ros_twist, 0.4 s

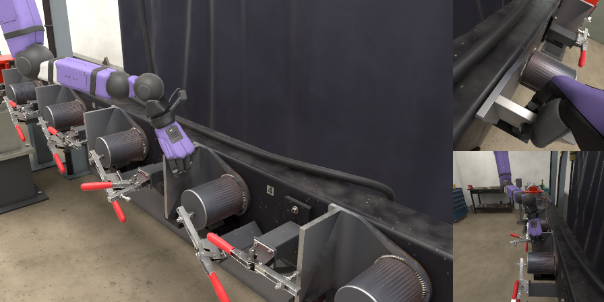R 369 290 941, -34 28 -90, 94 1 -35, 7, tips 11 34 122, 21 55 121, 3 58 124, -13 59 120, -27 73 108. Base. Camera 1280 -345 1436, -70 61 -38, 65 76 0

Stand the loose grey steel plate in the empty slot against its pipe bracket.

twist: {linear: {x: -0.002, y: 0.002, z: -0.013}, angular: {x: -0.02, y: -0.04, z: 0.00}}
gripper: {position: 0.000}
thumb: {thumb_x: -0.022, thumb_y: -0.087, thumb_z: 0.056}
index: {index_x: 0.002, index_y: 0.042, index_z: 0.016}
middle: {middle_x: -0.003, middle_y: 0.036, middle_z: 0.016}
ring: {ring_x: -0.002, ring_y: 0.015, ring_z: 0.004}
little: {little_x: 0.000, little_y: 0.000, little_z: 0.000}
cmd_vel: {linear: {x: 0.000, y: 0.000}, angular: {z: 0.000}}
